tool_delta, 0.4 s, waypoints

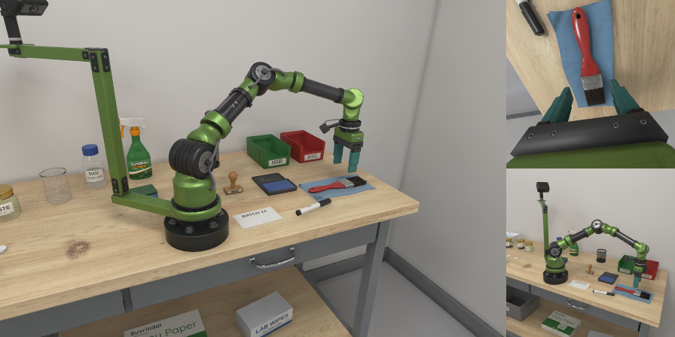R 314 435 1051, 0 100 1, -39 -1 92, 70. Camera 521, 0 40 92, 100 -1 0

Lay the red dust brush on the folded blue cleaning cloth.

R539494436501501499500
